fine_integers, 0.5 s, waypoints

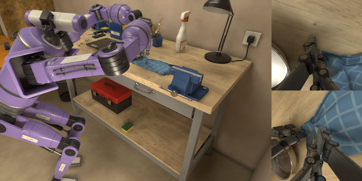R 622 144 966, 5 56 -83, 0 -83 -56, 0. L 611 253 918, 12 -1 -99, 96 -27 12, 0. Camera 517 -917 1397, 5 83 -55, 100 -6 0
62178,14356,96601,-25504,145,-632,0,61141,25299,91784,24360,18476,1439,0

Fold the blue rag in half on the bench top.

61952,16213,92336,-25504,148,-630,50,61135,25301,91482,24401,18491,1469,4
